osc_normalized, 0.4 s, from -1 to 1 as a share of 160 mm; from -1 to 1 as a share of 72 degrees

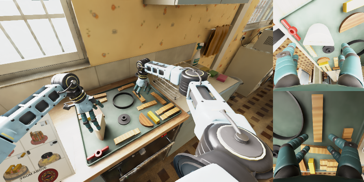R 554 -465 987, 0 0 -100, -13 -99 0, 50, tips 19 -33 131, 19 33 131, -19 32 131, -19 -33 131. L 501 -114 1059, -14 -24 -96, 85 -53 0, 112, tips 19 66 131, 19 -66 131, -19 -66 131, -19 66 131. Base. Head -39 40. Camera 121 -57 1499, 60 -49 -64, -63 -78 0

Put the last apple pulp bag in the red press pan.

[0.001, 0.011, -0.244, 0.006, -0.004, 0.000, 0.20, 0.003, 0.012, 0.006, 0.000, -0.010, 0.002, 0.000, -0.010, 0.002, 0.000, 0.014, 0.000, 0.000, 0.000, 0.000, 0.000, 0.000, 0.000, -1.00, 0.000, 0.000, 0.000, 0.000, 0.000, 0.000, 0.000, 0.000, 0.000, 0.000, 0.000, 0.000, 0.000, 0.000, 0.000, 0.000, 0.000]
